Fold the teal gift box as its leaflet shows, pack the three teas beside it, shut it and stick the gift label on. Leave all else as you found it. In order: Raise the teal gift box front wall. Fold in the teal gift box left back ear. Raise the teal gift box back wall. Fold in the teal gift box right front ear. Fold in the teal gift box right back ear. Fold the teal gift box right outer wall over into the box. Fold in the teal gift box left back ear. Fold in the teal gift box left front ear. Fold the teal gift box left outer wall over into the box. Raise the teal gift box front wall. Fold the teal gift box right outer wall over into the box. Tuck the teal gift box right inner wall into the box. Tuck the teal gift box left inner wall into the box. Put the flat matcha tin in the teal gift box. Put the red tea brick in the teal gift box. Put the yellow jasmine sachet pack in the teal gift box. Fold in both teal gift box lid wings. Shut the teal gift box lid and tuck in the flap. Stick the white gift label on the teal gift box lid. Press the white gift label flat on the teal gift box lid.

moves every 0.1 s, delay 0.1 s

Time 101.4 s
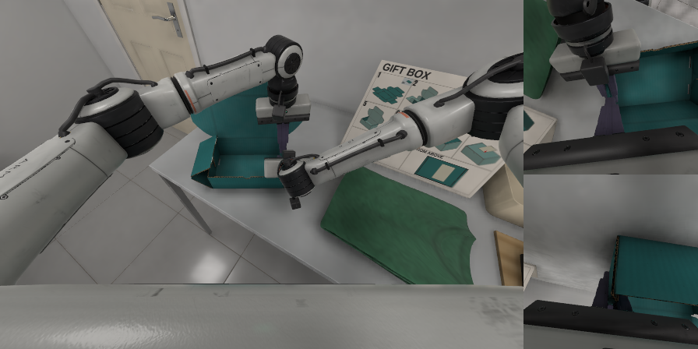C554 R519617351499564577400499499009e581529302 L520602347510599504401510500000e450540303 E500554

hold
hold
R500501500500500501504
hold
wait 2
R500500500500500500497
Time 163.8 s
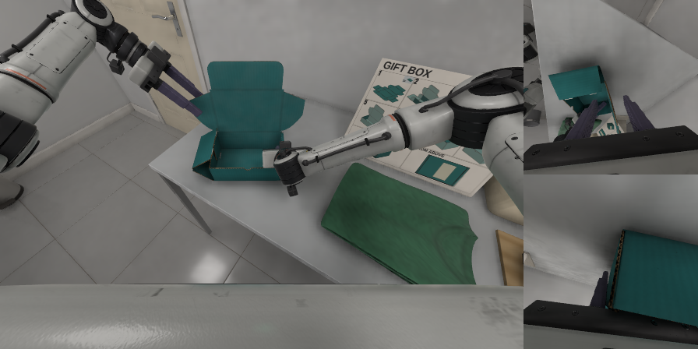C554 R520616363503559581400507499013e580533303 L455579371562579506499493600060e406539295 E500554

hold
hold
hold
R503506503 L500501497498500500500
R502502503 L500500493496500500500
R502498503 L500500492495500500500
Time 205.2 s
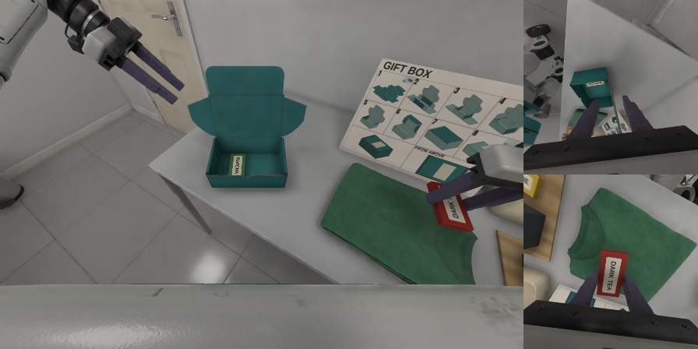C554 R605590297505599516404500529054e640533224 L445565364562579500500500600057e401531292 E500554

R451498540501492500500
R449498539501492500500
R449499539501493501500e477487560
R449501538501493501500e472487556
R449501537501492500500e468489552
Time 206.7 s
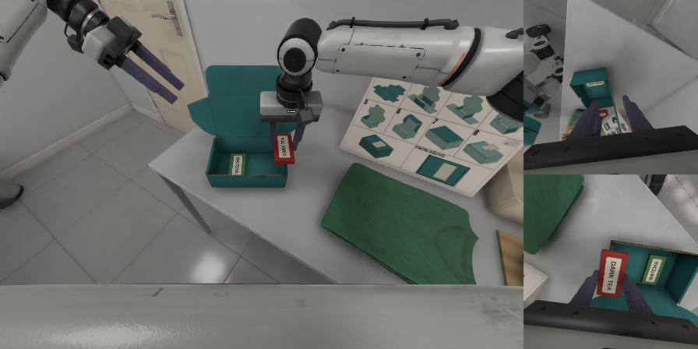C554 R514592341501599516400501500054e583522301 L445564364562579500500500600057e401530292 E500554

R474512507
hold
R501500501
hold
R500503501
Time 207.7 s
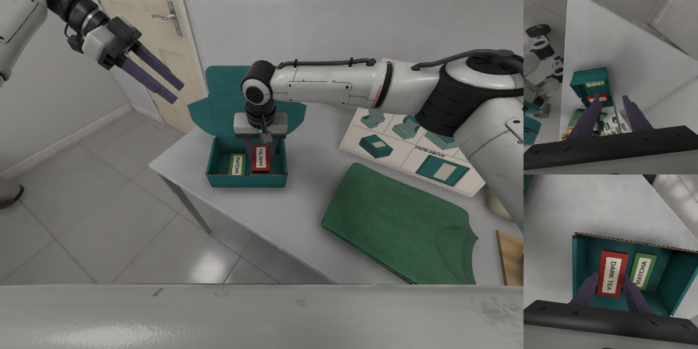C554 R501610344500599517400500500054e569531304 L445565364562579500500500600057e401530292 E500554

R501519499
R501509499
R501502500500500500514
R500501500500500500512
hold
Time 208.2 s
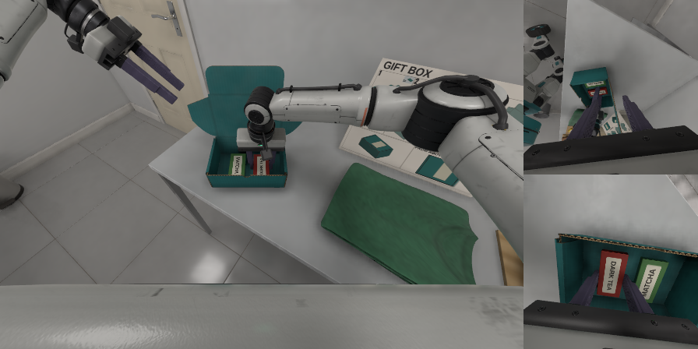C554 R501619344500599517400500500054e569537304 L445565364562579500500500600057e401530292 E500554

hold
hold
hold
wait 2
R502474495e507482500
R504447490e512467499
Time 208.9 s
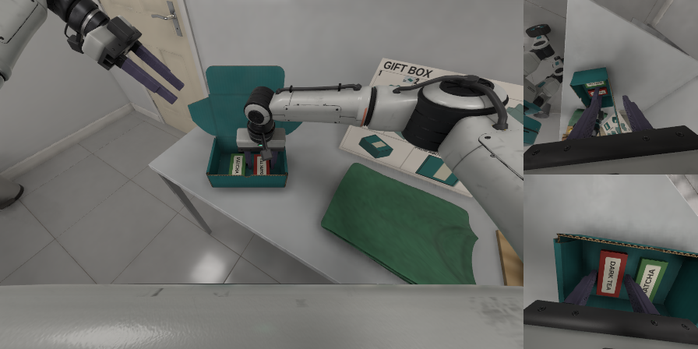C554 R501619344500599517400500500066e569537304 L445565364562579500500500600057e401530292 E500554

R508437489
R517443489500500500500
R536461492
R554481494499501500504e550488485 L500500500
R564492495499509500500
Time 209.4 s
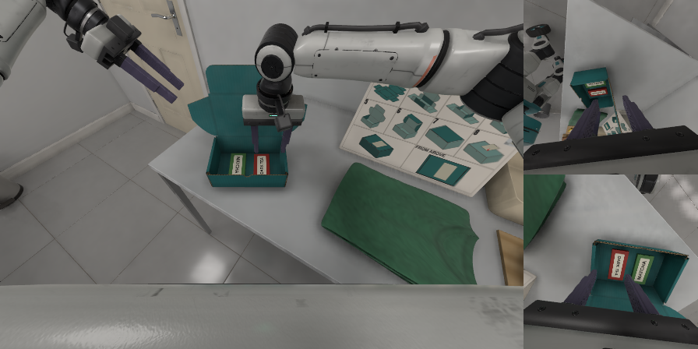C554 R510592339500598518400500500066e581521301 L445564364562578500500500600057e402530292 E500554

R567496495500517500500
R566499494499522499500
R565500492499524499500e540500474
R562499485499525499500e541499469
R560499477499525499500e540500465
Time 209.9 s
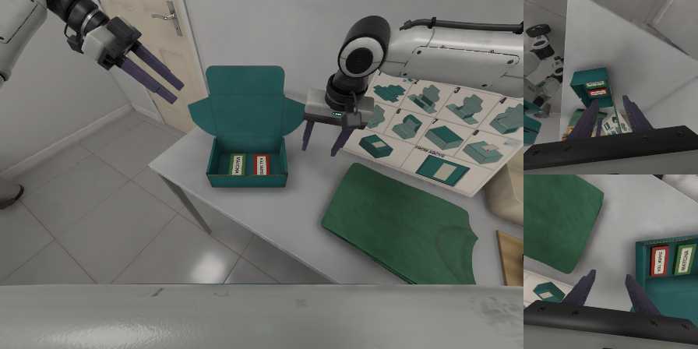C554 R546590336505598517405499531070e608521288 L445565363562579500500500600057e401531292 E500554

R557499470500525499500e537502462
R554499465500526499500e534503459
R552500462499526499500
R552500462499525500500
R553500460499525500500
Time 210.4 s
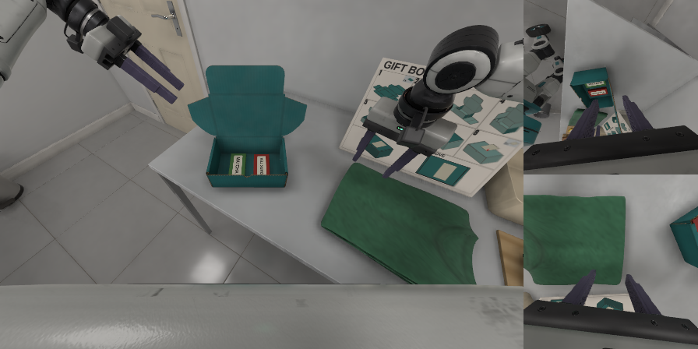C554 R576590320512598513431499572070e629522266 L445564363562578500500500600057e401530292 E500554

R553500458499525499500
R550501456499525499500
R547501454499525499500
R544500452499525499500
R542499450499526499500
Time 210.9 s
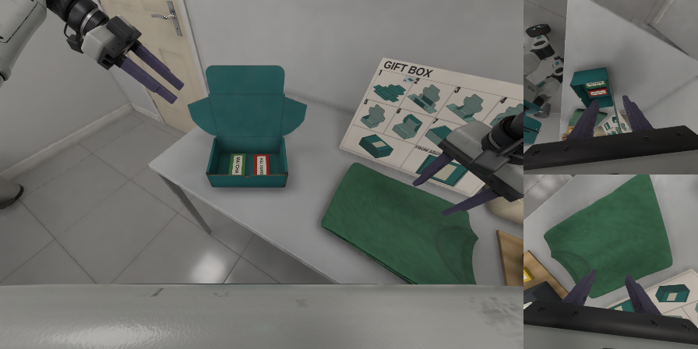C554 R604590297516599505472499596070e640531234 L445564363562578500500500600057e401530292 E500554

R541501449499526499500
R540503449499525500500
R541502449499525500500e483501441
R541501448499525499500e479483444
R541500448499525499500e475472448 Le501501500
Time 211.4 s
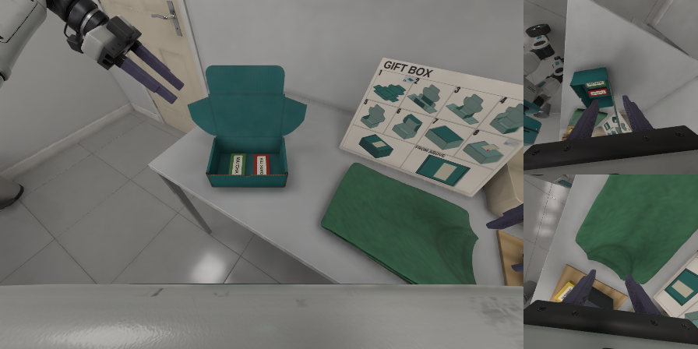C554 R627591270516599497520500598070e635537199 L444564363562578500500500600057e401530292 E500554

R541499449499525499500e474477456
R541499450499525499500e475489465 Le498496500
R541500451500524499500e478497473
R541500451500517499500e479500476
R538502452499508499500e481500480
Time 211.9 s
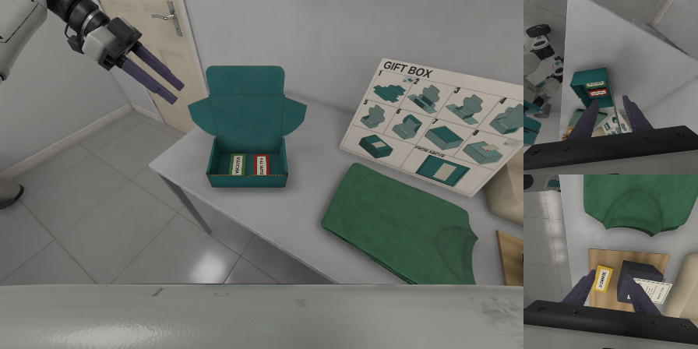C554 R650591242513599489563500578070e622529176 L445565364562579500500500600057e401530292 E500554

R524507470
R508510491
R501507501500500499500
hold
hold
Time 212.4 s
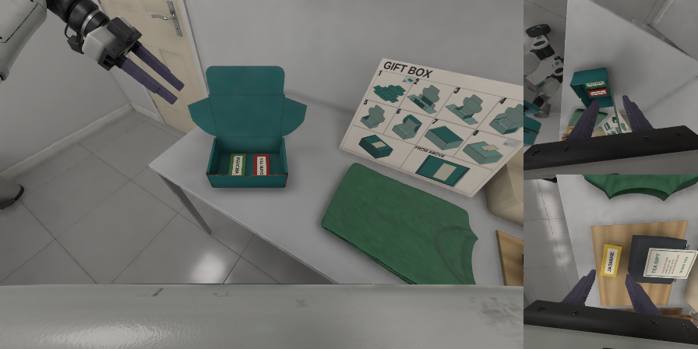C554 R661594229513598488569500573070e616529170 L444565363562579500500500600057e401530292 E500554

hold
R501512498500500500503
R502525496500501500500
R502534496
R500538498500500500495e501511501 Le500501500
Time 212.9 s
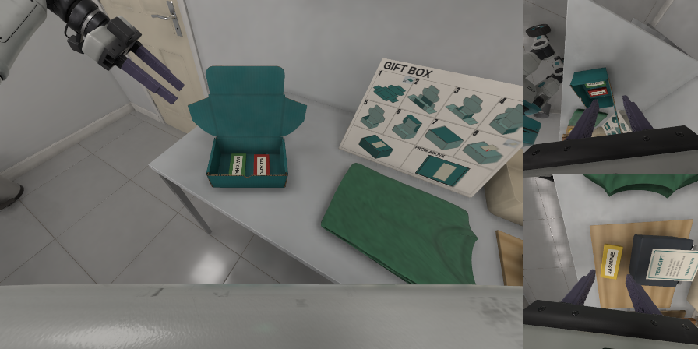C554 R662600228513598488569500572073e616530170 L445565364562579500500500600057e401530292 E500554

R500536500e502511502 Le500500500
R500529500500500500500e502508502
R500520499500500500505
R500513500
R500506500
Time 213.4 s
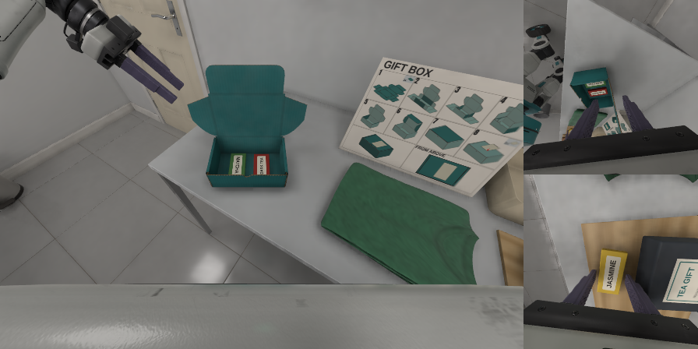C554 R662616227513598487569500572068e617534171 L444564363562579500500500600057e401530292 E500554

hold
hold
R499501500500500500460
R499501500500500500460
R500501500500500501460
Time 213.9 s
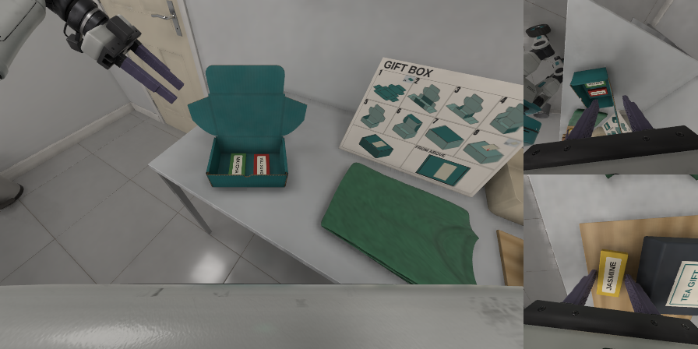C554 R662618228513598488569500572067e617534171 L445564364562579500500500600057e401530292 E500554

R500501500500500500460
R500501500500500500490
R500501499500500501490
R500501499500500500490
hold
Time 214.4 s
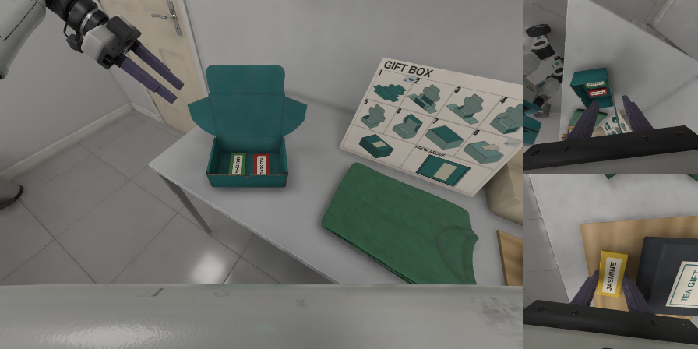C554 R662618228513598488569500572052e617534171 L445564363562579500500500600057e401530292 E500554

hold
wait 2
R500486500
R500469500
R500452501e498491497
R497444504e500490500 Le500499499
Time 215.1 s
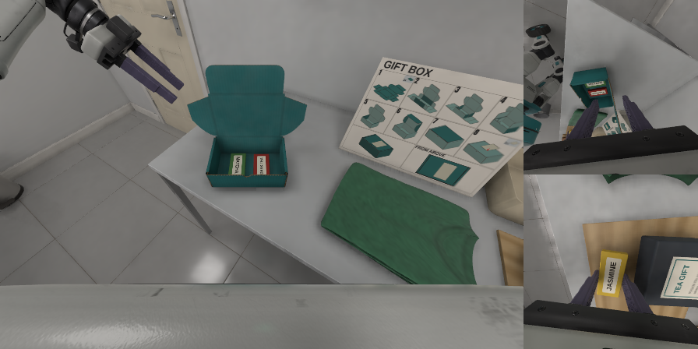C554 R661611227513598488569499572052e616532170 L444564363562579500500500600057e401530292 E500554

R487451517e506489506
R475465532499499501500e515491515
R467482543499491501500e520495521
R462496549499482501500e523500526
R460500550500476500500e523500529
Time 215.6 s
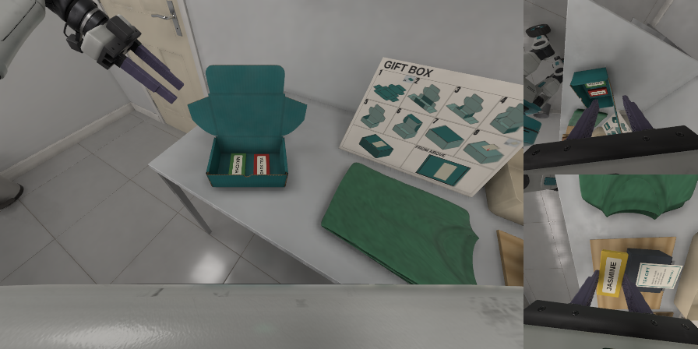C554 R652589240514598488565500576052e621528175 L444564363562579500500500600057e401529292 E500554

R459501550501472501500e523503533
R459500551501471501500
R459500552500471501500
R459500552500471501500
R459499552501472501500
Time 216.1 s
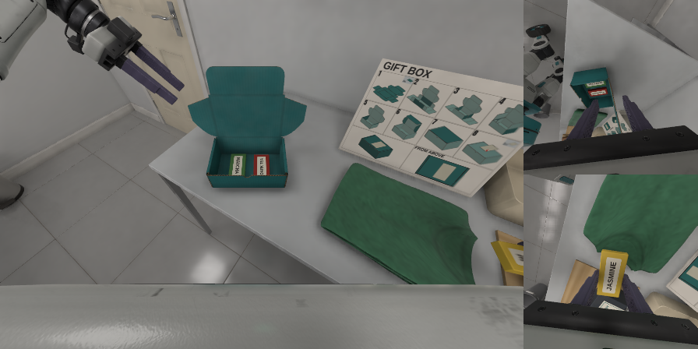C554 R629590267518598496519501598052e634529196 L444565364562579500500500600057e401530292 E500554

R459499551501472501500
R460500550501471501500
R460500551501471501500
R459499550501472500500
R456499547501472500500
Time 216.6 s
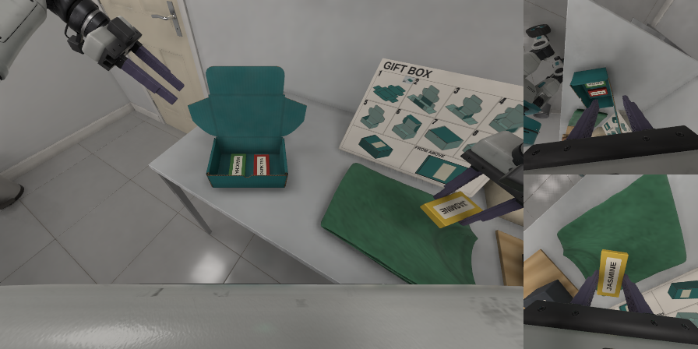C554 R606589295516599506465501594052e640531231 L444565364562579500500500600057e401530292 E500554

R453500544501471501500e487503557
R450502540501471501500
R448502538501472500500
R449502537501472500500
R449501537501471501500
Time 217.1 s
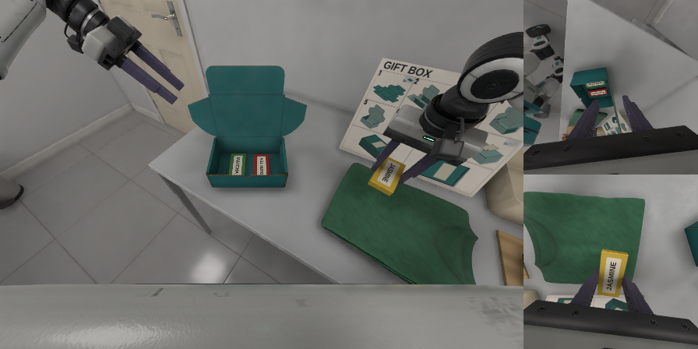C554 R579590318511599513421501561052e631533263 L445565364562579500500500600057e401530292 E500554

R448501537501471501500e469500541
R445501535501472501500e464499540
R441501527501474500500e461501537
R438502519501478500500e458502534
R437503514501487501500e455499531
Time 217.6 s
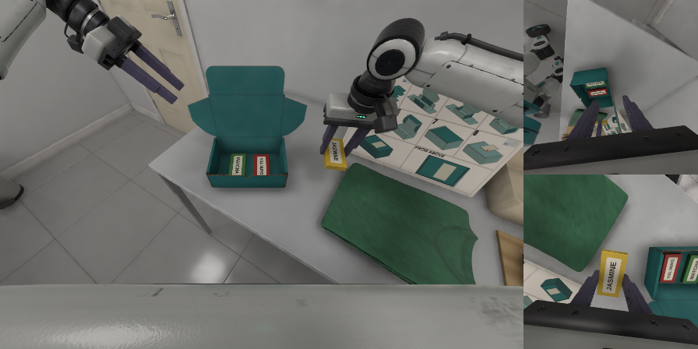C554 R549591336502599516401500512052e612534287 L445565363562579500500500600057e401530292 E500554

R436503513
R436501511
R437502510
R444510509
R454518508
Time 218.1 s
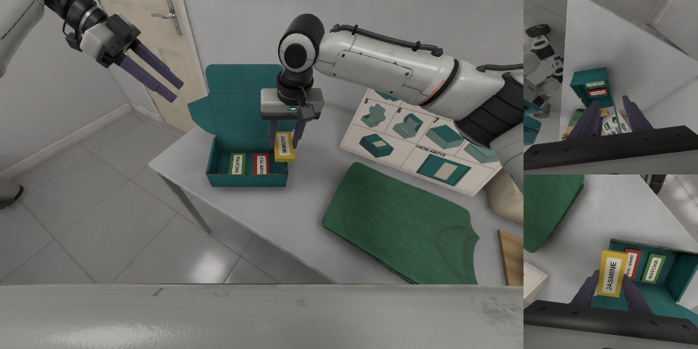C554 R514591342500599517400500500052e582533302 L445564364562579500500500600057e401529292 E500554

R474514505
hold
R501500501
hold
R501502500
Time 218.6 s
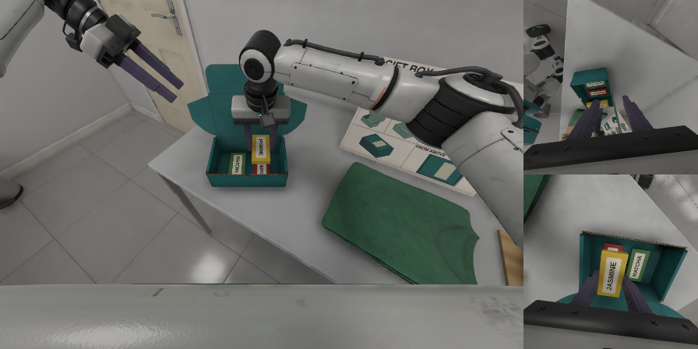C554 R501596344499598518400499500052e570536304 L444564364562579500500500600057e401529292 E500554

R501514500e500502500
R501526501e500510499
R500532501e498516499
R499533501e497516499
R500526501
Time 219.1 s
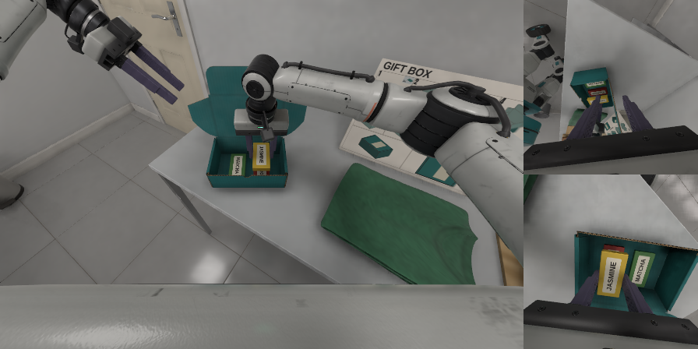C554 R501607345500599517400500500052e570541303 L445565363562579500500500600057e401530292 E500554

R501518501
R501509501
R501503500500500500514
R500500500
hold
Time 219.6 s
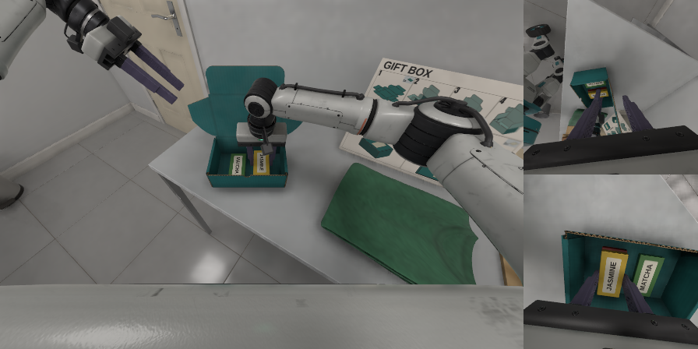C554 R501615345499598517400499500052e570545303 L444565363562579500500500600057e401530292 E500554

hold
hold
hold
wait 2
R501474495
R502448490
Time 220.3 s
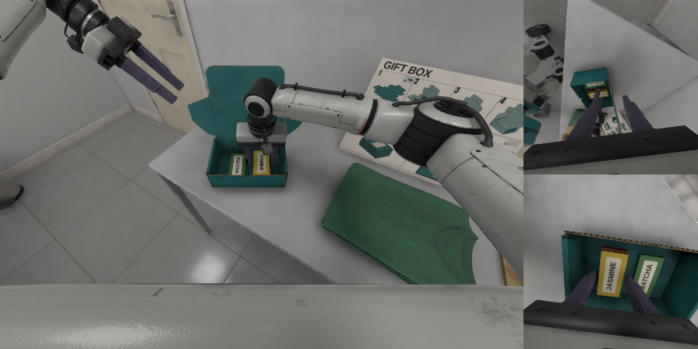C554 R501615345499598517400499500066e570545303 L445565364562579500500500600057e401530292 E500554

R504441488498502502500
R507449489494504505503e512478500
R514462493488509510500e521487497
R520474496484513515496
R523482498482515518500
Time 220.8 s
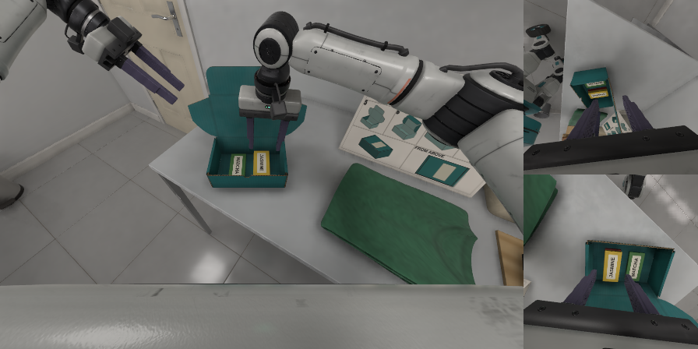C554 R505589340492599509401491508066e578534303 L445565364562578500500500600057e401530292 E500554

R524485500481515518494
R524486500481515518500
R524487499481515518500
R525486499482515518500
R525485500482515518500
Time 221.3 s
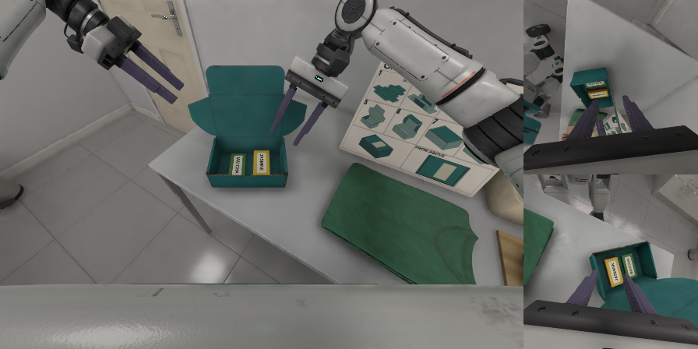C554 R518579340457589482416468543060e594540297 L445564364562579500500500600057e401530292 E500554

R525485501482515518500
R523485502482515517500
R519484506481515517500
R515482511481515518500
R508481516482515518500
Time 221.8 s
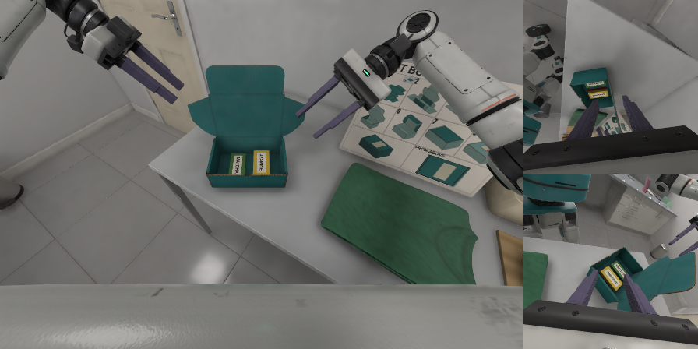C554 R531570342425560474445465576060e605548290 L444564364562579500500500600057e401530292 E500554

R502481520482515518500
R499482522482515518500
R499483522482515518500e500511496
R499483523482516518500
R497482523483515517500
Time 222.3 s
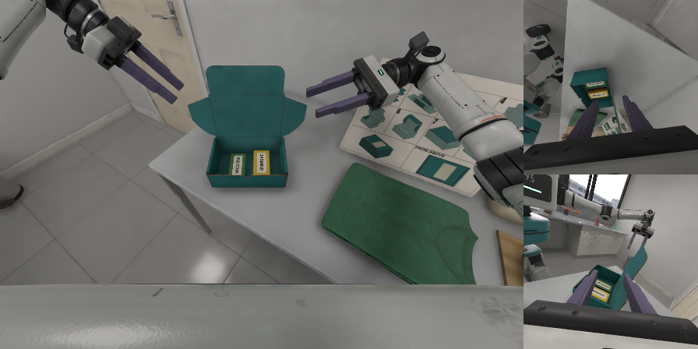C554 R533560353404522484480483597060e604554289 L445565363562579500500500600057e401530292 E500554

R484484524488511513500e488517501
R473487524493507508500
R480492515
R494497505
hold
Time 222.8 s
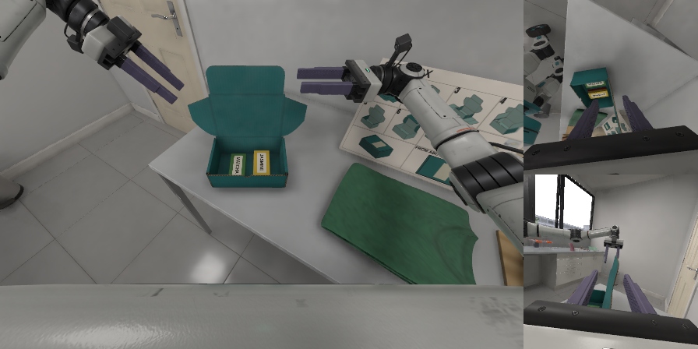C555 R526552365400500499499501600060e599559290 L445565363562579500500500600057e401530292 E500554

R500501500500500500500
hold
hold
hold
hold
R492500500 L507509500
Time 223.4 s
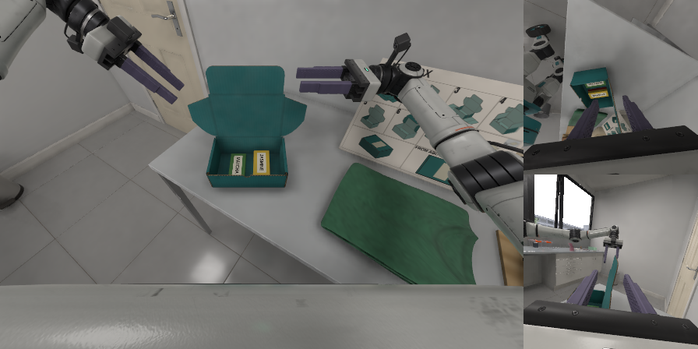C554 R525552365400500499499501600060e598559290 L445565364562579500500500600057e401530292 E500554

R483500500 L514518500
R479500501 L516522499
R479500501 L516522499
R480500500 L517521499
R483501500 L516519499
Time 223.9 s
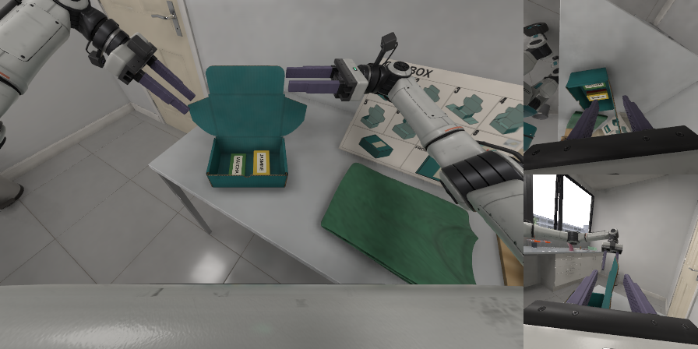C554 R517552365400500499499501600060e595560291 L451573363562579500500500600057e400535292 E500554

R489500500 L510511499
hold
L500500500
R501500500500500500460 L499500500500500500460
R501500500500500500460 L499500500500500500460
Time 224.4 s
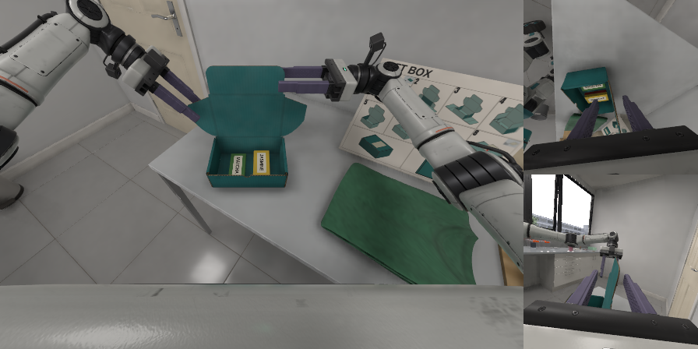C554 R512552365400500499499501600060e593561292 L456579363562579500500500600057e401538291 E500554

R500500500500500500460 L500500500500500500460
L500500500500500500460
R500500500500500500460 L500500500500500500467
R500500500500500500476
hold
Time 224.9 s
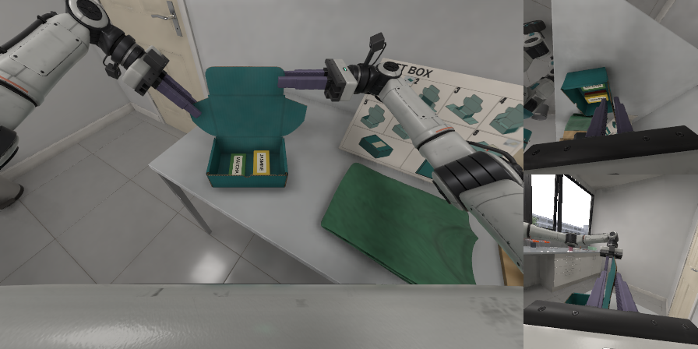C554 R512552365400500499499501600020e593561292 L455579363562579500500500600016e401538291 E500554

hold
hold
hold
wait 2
R500501489519500500500 L501500499
R500503478539500500500 L501500498
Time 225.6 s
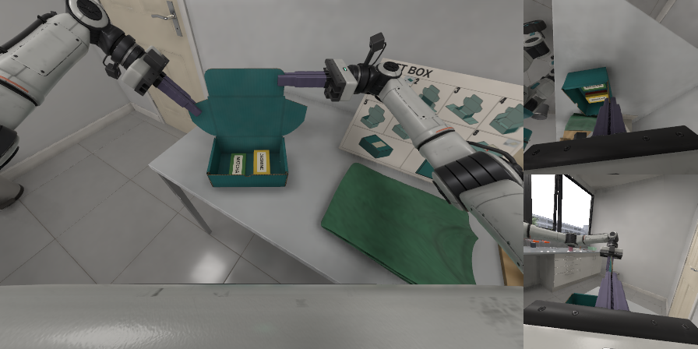C554 R512552365400500499499501600002e594561292 L455579363562579500500500600002e401538292 E500554

R500507476549500500500e513519483
R499511480553499500500e506517486 L500500499
R499516484555498499500e499518488
R499519487555499499500e495519489
R500521491555499500500e493518491 L500500499
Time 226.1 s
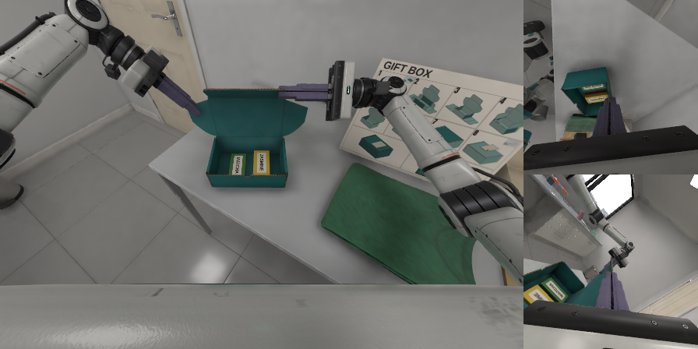C554 R512556354400500501501422563002e599572282 L456579362562579501500499600002e400539291 E500554

R500523495555499499500e490515494
R500524500555499499500e487512497
R500524504554500499500e485510500
R500522509554500499500e484506504
R501519511551500499500e485502507
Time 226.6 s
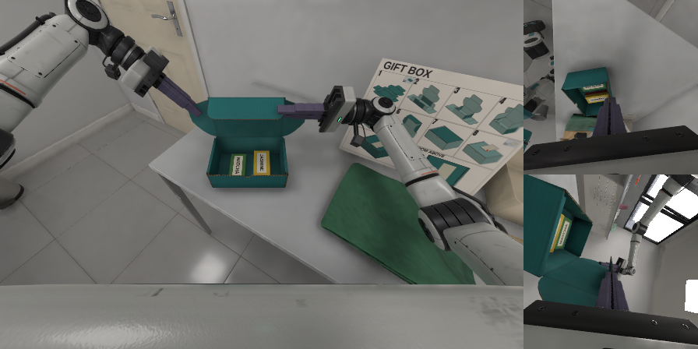C554 R513569351400499500501407464002e593580280 L456579362562579500500499600002e399539291 E500554

R501512508531501499500e492500504
R500506503511501499500
hold
hold
hold
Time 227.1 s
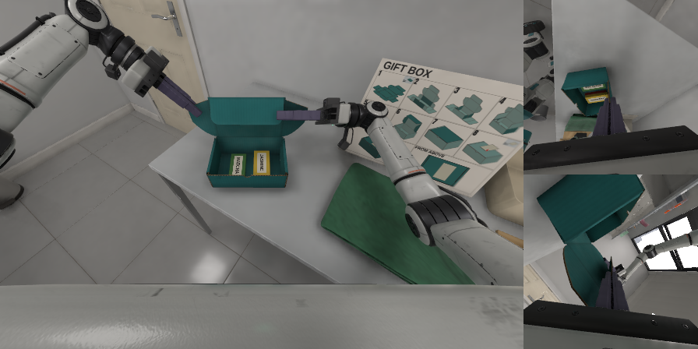C554 R512574354400499500501435424002e588580282 L456579362562579501500499600002e399539291 E500554

R500501499495500500500
R500496494478500500500
R500489490459500499500
R500484490450500499500
R500482493449499500500e516492498
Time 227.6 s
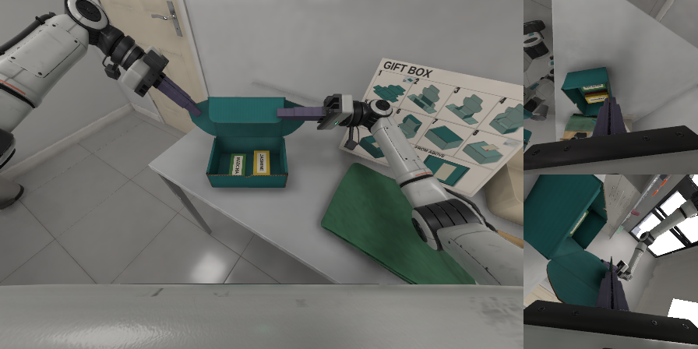C554 R512570351400500500500410456002e591581280 L456579362562579501500499600002e399539291 E500554

R500482496451499500500e515488502
R500483499456499500500
R500490500472499500500
hold
R500500499
